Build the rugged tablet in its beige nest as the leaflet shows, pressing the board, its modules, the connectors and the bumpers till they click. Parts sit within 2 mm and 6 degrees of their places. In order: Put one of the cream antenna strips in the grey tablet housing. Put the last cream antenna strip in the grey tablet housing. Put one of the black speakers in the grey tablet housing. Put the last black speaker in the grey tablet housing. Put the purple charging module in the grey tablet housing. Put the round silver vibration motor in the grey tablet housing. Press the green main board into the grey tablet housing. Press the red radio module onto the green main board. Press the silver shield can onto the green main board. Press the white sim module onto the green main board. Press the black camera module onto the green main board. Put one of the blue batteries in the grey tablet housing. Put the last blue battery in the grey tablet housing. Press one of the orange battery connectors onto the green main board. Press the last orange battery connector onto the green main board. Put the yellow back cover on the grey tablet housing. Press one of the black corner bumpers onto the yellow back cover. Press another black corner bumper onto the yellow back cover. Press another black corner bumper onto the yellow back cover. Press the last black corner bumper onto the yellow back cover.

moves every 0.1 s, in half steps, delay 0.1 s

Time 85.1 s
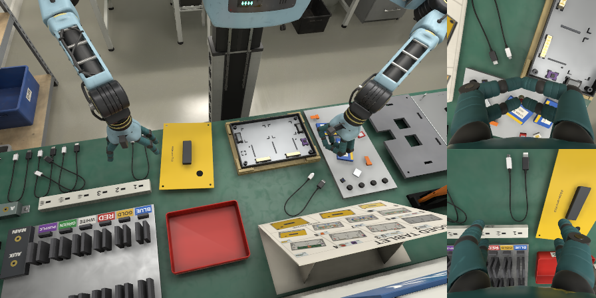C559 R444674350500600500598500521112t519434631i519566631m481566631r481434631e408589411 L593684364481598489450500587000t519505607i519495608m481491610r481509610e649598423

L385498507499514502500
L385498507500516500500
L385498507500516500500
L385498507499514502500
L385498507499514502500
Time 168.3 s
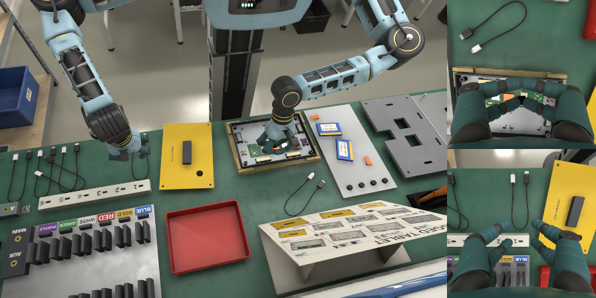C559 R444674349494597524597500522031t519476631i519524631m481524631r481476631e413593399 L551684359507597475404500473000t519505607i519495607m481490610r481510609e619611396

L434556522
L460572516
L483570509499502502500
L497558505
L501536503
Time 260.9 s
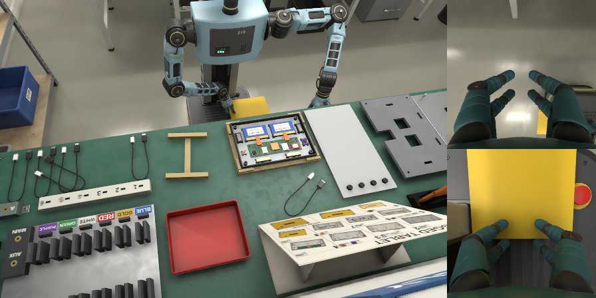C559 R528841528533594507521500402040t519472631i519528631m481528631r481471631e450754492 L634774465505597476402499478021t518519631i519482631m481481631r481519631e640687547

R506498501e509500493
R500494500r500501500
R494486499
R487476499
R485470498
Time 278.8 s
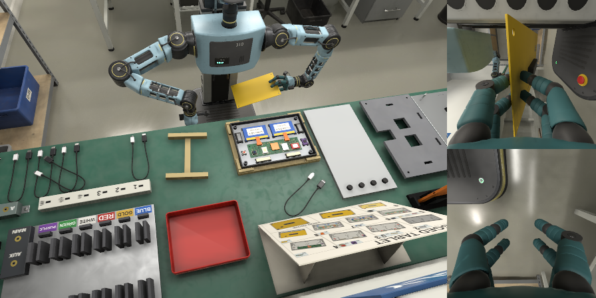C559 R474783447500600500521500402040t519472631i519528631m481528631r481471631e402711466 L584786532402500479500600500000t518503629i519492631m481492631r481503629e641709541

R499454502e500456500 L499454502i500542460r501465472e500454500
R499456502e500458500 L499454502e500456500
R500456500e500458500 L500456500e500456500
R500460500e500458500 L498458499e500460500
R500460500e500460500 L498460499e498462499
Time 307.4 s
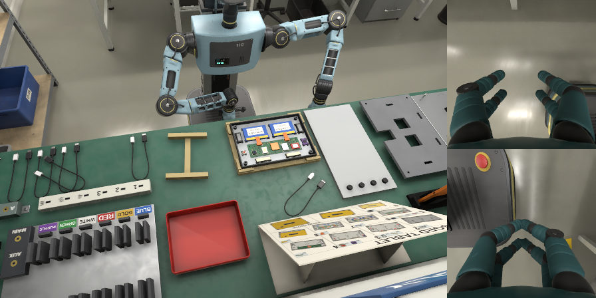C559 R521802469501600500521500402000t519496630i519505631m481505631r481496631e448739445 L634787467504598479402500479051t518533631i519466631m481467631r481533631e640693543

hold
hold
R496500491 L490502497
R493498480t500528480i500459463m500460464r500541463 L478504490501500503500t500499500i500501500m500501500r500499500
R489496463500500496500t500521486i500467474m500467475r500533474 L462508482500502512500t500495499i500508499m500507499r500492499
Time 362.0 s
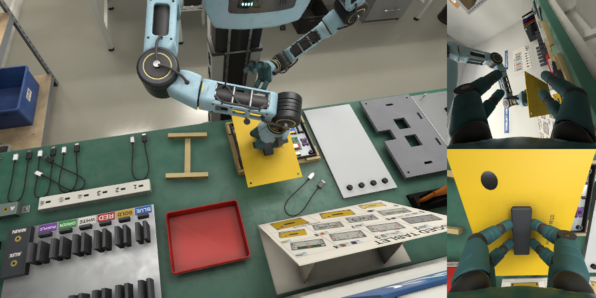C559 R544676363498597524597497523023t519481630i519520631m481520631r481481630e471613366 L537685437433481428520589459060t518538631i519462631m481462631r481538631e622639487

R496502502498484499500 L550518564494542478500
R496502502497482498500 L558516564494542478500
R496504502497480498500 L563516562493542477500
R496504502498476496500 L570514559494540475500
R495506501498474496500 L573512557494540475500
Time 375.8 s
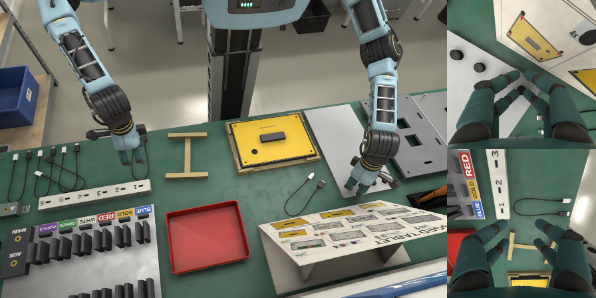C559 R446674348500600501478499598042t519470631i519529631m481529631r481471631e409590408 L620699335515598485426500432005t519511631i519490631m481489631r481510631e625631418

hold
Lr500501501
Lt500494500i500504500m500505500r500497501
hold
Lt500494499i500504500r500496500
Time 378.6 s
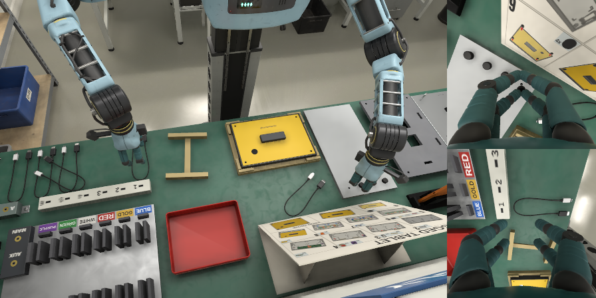C559 R446674348500600501478499598042t519470631i519529631m481529631r481471631e409590408 L620691335515598484426500432000t519503630i519494631m481492631r481507631e628629418

L480458514502506501500e508498507
L460456525500512500500
L433468540500520500500
L414484552500526500500
L401494558502530501500
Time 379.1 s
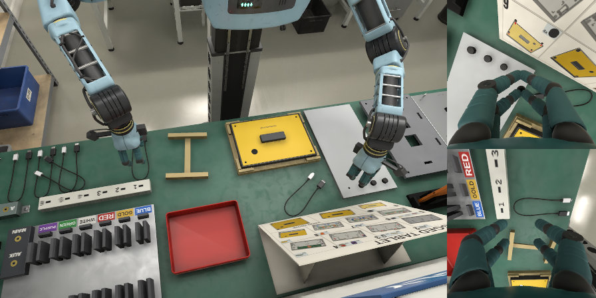C559 R446674348500600501478499598042t519470631i519529631m481529631r481471631e409590408 L614684338514598483422500437000t519503630i519494631m481492631r481507631e630629421

L397498560502532501500
L396500562502532501500
L396502562502532501500
L396502562502532501500
L396500559502532501500e476522505
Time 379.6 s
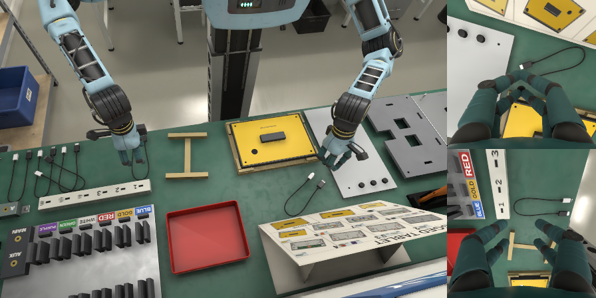C559 R446674348500600501478499598042t519470631i519529631m481529631r481471631e409590408 L593683350510598481410501456000t519503630i519494631m481492631r481507631e630633425

L395500561502532501500
L395500561501532503500
L397500560501532503500e475510488
L397500560502532501500e475504479
L397500560502532501500e471502474
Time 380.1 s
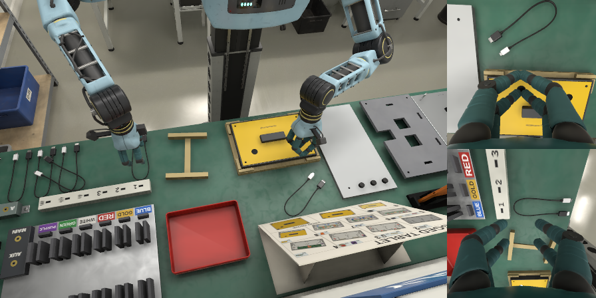C559 R446674348500600501478499598042t519470631i519529631m481529631r481471631e409590408 L570683362505598479402500478000t519503630i519494631m481492631r481507631e625637425

L398500559502532501500e469496466
L397500560501532503500e464496463
L397498560502532501500e461490456
L399498561500532500500e452494460
L400498560500532500500e445490456
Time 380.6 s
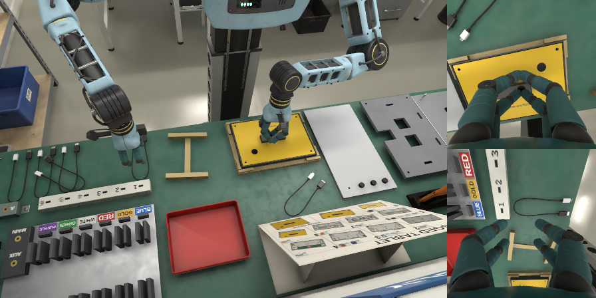C559 R446674348500600501478499598042t519470631i519529631m481529631r481471631e409590408 L548684375500598479400500501000t519503630i519494631m481492631r481507631e617636417

L400500560501532503500e439490457
L401502558501530503500
L411510552502528501500
L425520544502522501500
L452530530502516501500
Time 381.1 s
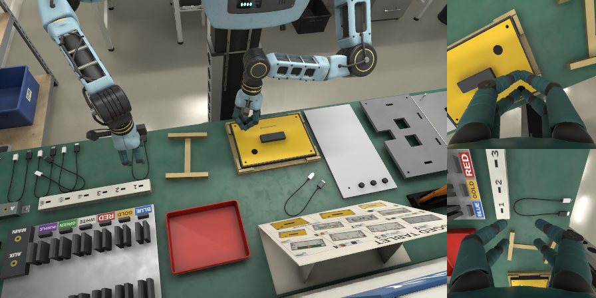C559 R446674348500600501478499598042t519470631i519529631m481529631r481471631e409590408 L527684386496598480403501523000t519503630i519494631m481492631r481507631e605635410

L478536517
L493528508499502502500
L501514503
hold
hold
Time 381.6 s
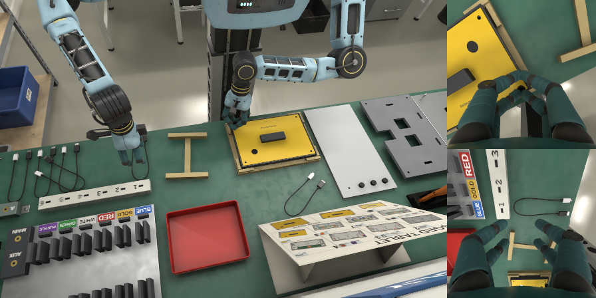C559 R446674348500600501478499598042t519470631i519529631m481529631r481471631e409590408 L520690390494598480405500530000t519503630i519494631m481492631r481507631e600637410

hold
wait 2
L503502502
L503504502
L503506502
L503508502
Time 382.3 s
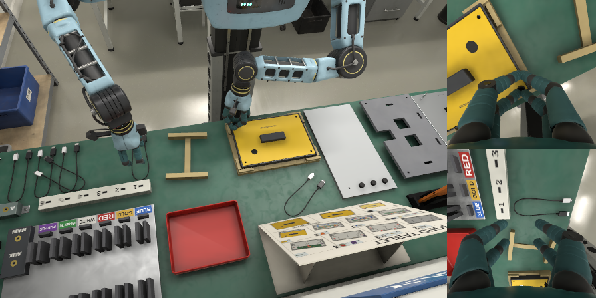C559 R446674348500600501478499598042t519470631i519529631m481529631r481471631e409590408 L520691390494598480404500530000t519503630i519494631m481492631r481507631e600637410

L503510502
L501512503
L501514503
L501514503
L501512503
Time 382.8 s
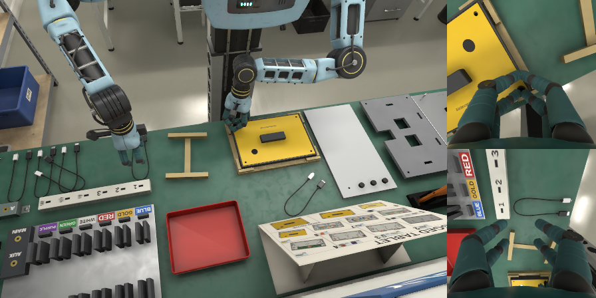C559 R446674348500600501478499598042t519470631i519529631m481529631r481471631e409590408 L521693390494598480404500530000t519503630i519494631m481492631r481507631e600637411

L501510503
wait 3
L501502503
L501500503t499472480i500540464m500542464
Lt499481487i500531476m500533476r500468476
Lt500500497i500509493m500510493r500491493
Lt500514501i500490500m500492500r500509500
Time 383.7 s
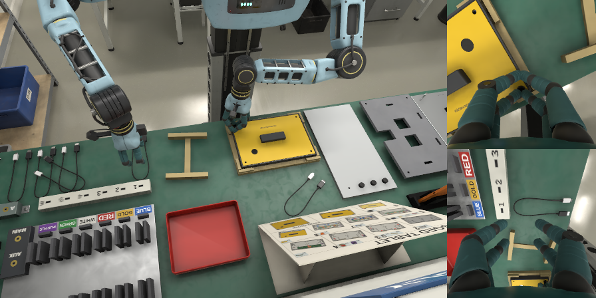C559 R446674348500600501478499598042t519470631i519529631m481529631r481471631e409590408 L521694390494598480405500530000t518503630i519494631m481492631r481507631e600638411

Lt500514502i500487501m500489501r500512501
Lt500511502m500487501r500514502
L502498501m500493501r500508501
Lr500503500
L502496501
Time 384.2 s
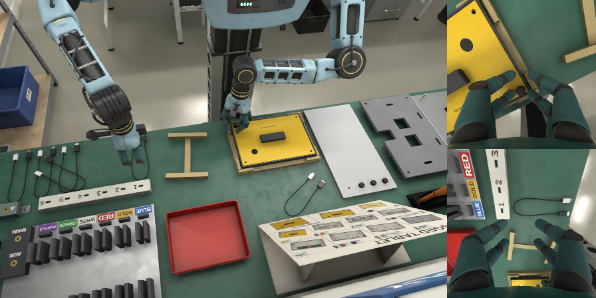C559 R446674348500600501478499598042t519470631i519529631m481529631r481471631e409590408 L521694390494598480404500530019t519518631i519483631m481481631r481519631e600638411

L503480502r500499500
L507462500t500499500i500501500m500501500
L524446491500504500500t500496499i500507498m500507498r500494498
L547444479500506500500t500496500i500504500m500505500r500496500
L577458464500512500500t500491497i500513495m500514495r500486495
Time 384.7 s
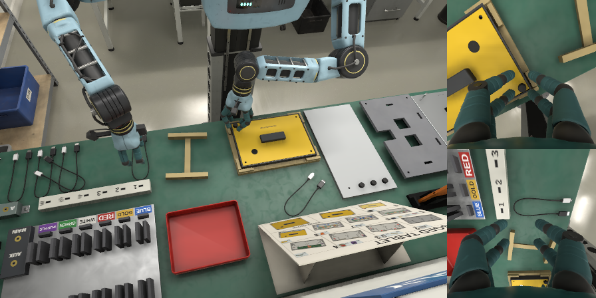C559 R446674348500600501478499598042t519470631i519529631m481529631r481471631e409590408 L522689389494598480405500530018t519517631i519483631m481482631r481518631e601636410

L603476451500514500500t500497501i500502501m500503501r500498501e592468510
L617490443500516500500t500497499i500504499m500505499r500496499
L623496440500518500500t500490496i500515494m500515494r500486494
L623498440500518500500t500498499i500502499m500503499r500497499
L625498441498518499500t500491497i500512494m500513494r500487494
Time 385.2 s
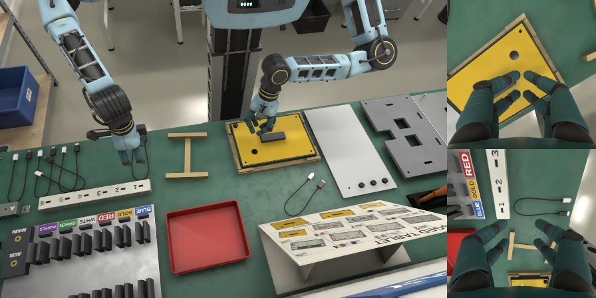C559 R446674348500600501478499598042t519470631i519529631m481529631r481471631e409590408 L539684380492598481408500538004t519511630i519490629m481491630r481510629e620629411

L625498441498516499500t500501501i500499501m500501500r500500501
L625498441498516499500t500493497i500511495m500512494r500488495
L625498441500516500500t500501500i500500501m500501500r500499500
L624498438500518500500t500503502i500495503m500495502r500504502
L623500440500518500500
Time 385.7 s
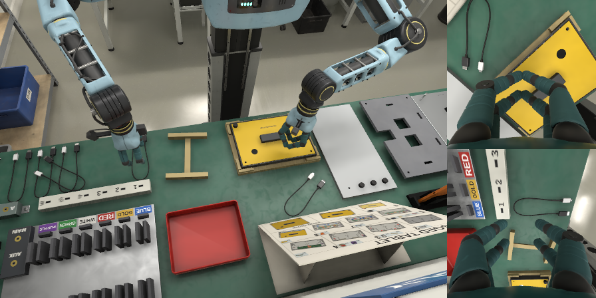C559 R446674348500600501478499598042t519470631i519529631m481529631r481471631e409590408 L568684366489598482414500551000t519507629i519495628m481495629r481507629e637619419

L623498440498518499500m500496502
L625498441498518499500
L626498439498518499500
L625498441500516500500i500499500
L625500441500516500500
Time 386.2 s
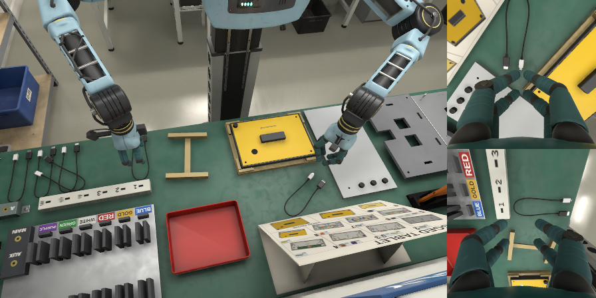C559 R446674348500600501478499598042t519470631i519529631m481529631r481471631e409590408 L594684353487598484422500562004t519510631i519490631m481489631r481510631e644613424

L623498440498518499500
L619502442498518499500
L602518453498514499500
L580538463498510499500
L547552479
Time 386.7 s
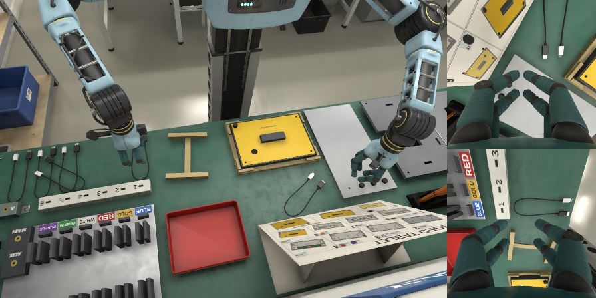C559 R446674348500600501478499598042t519470631i519529631m481529631r481471631e409590408 L619685341484598486430499571005t519510631i519489631m481489631r481511631e643611421

L524552491
L507536500499502497500
L501520503
hold
L499502502498500499500
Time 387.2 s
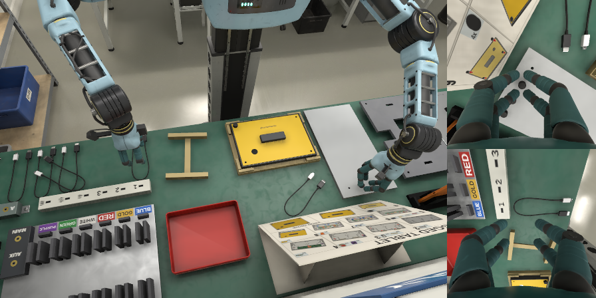C559 R446674348500600501478499598042t519470631i519529631m481529631r481471631e409590408 L626693338484598486432499573005t519510631i519489631m481489631r481511631e639614418

hold
hold
hold
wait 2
L500512504
L499526506
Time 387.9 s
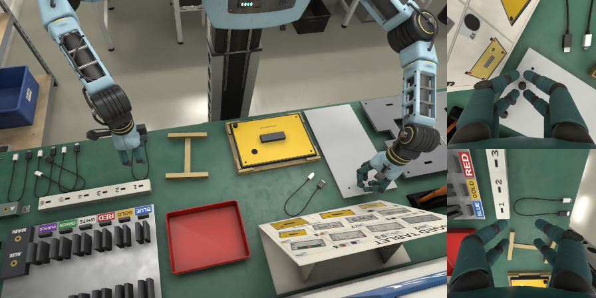C559 R446674348500600501478499598042t519470631i519529631m481529631r481471631e409590408 L625694338485598486432500573005t519510631i519489631m481489631r481511631e639614418

L499534506
L500532504
L500526504
L498518503
L499510502
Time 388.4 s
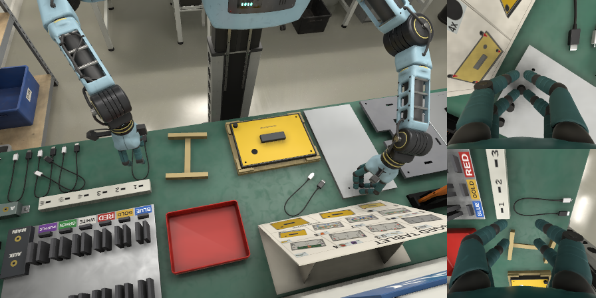C559 R446674348500600501478499598042t519470631i519529631m481529631r481471631e409590408 L625700338485598486432500573005t519510631i519489631m481489631r481511631e637617417

hold
hold
Lt500495500i500505500m500505500r500496501
hold
Lt500495500i500505500
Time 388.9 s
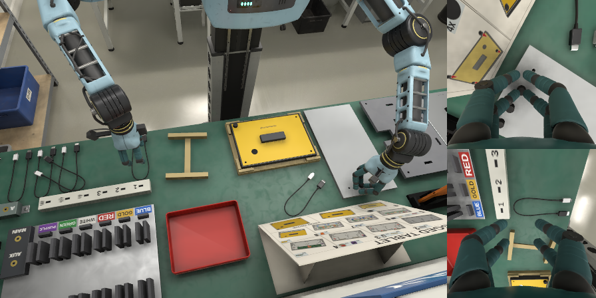C559 R446674348500600501478499598042t519470631i519529631m481529631r481471631e409590408 L625700338485598486432500573001t519508631i519491631m481490631r481510631e636617417

Lt500497500i500504500m500506500r500494500
Lt500491496i500513494m500514494r500486494
Lt500481489i500528482m500530482r500470482
Lt500471480i500540467m500542466r500458466
Lt500470478i500542462m500543462r500457462
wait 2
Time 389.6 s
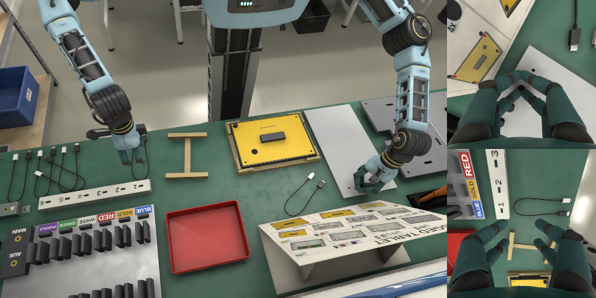C559 R446674348500600501478499598042t519470631i519529631m481529631r481471631e409590408 L625700338486598486432500573000t519503630i519495631m481492631r481507631e636617417

L501502503
L501492503
L501476503
L501460503
L500454504
L500458504
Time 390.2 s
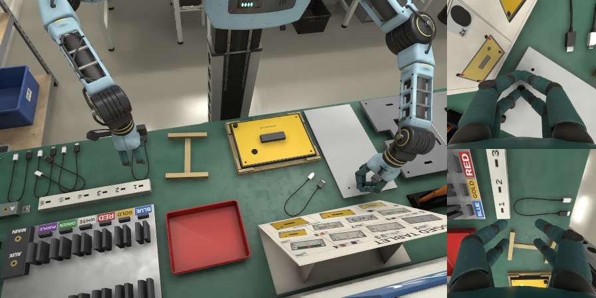C559 R446674348500600501478499598042t519470631i519529631m481529631r481471631e409590408 L625696338485598486432500573000t519503630i519495631m481492631r481507631e638616418

L501472503
L502486501
hold
hold
hold
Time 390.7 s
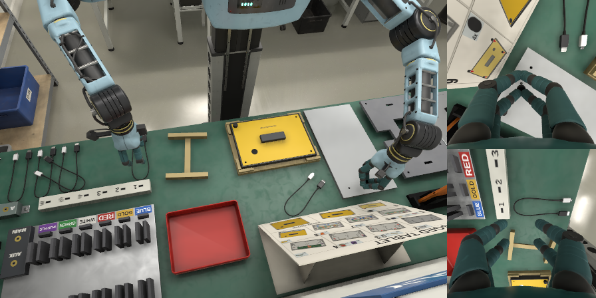C559 R446674348500600501478499598042t519470631i519529631m481529631r481471631e409590408 L625692338485598486432500573000t519503630i519495631m481492631r481507631e640613419

L498482503
L494468503
L474456505500496500500
L450456510500492500500
L419468515500488500500
L397482518499484502500
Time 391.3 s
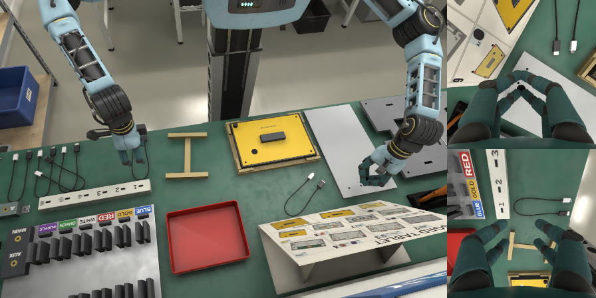C559 R446674348500600501478499598042t519470631i519529631m481529631r481471631e409590408 L621686339486598485431501572000t519503630i519495631m481492631r481507631e642611420

L385494523501482503500
L380498523501482503500
L378500522502482501500
L378500522500480500500
L378498522500480500500
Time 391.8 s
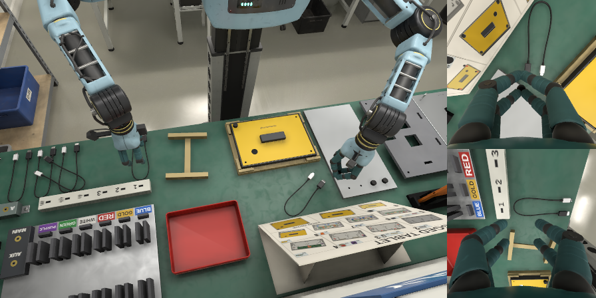C559 R446674348500600501478499598042t519470631i519529631m481529631r481471631e409590408 L598684342487598484422500563000t519503630i519495631m481492631r481507631e640613418

L377498523499480502500
L379498524499482502500
L380500523499482502500
L380498523500482500500
L378500522502482501500
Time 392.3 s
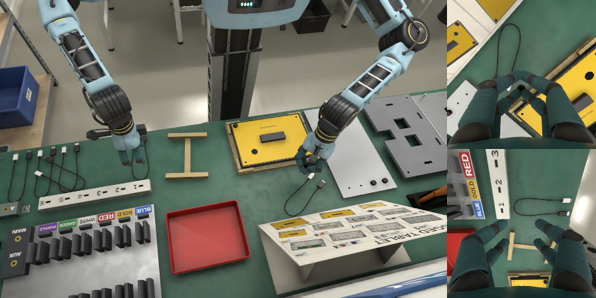C559 R446674348500600501478499598042t519470631i519529631m481529631r481471631e409590408 L572684346490598482414500551000t519503630i519495631m481492631r481507631e631617411

L378498522500482500500
L380498523499480502500
L380498523499480502500
L383500522499482502500
L393508521500484500500
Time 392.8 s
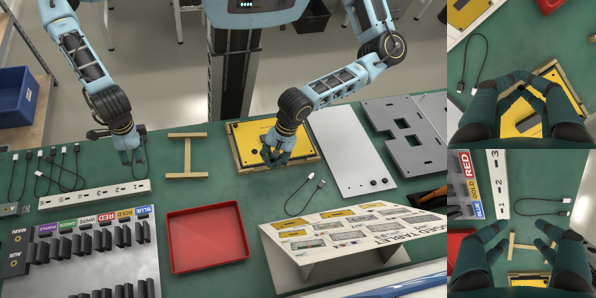C559 R446674348500600501478499598042t519470631i519529631m481529631r481471631e409590408 L546684350492598481408500538000t519503630i519495631m481492631r481507631e615622403

L409518516500486500500
L442530512
L472536509
L493528505
hold
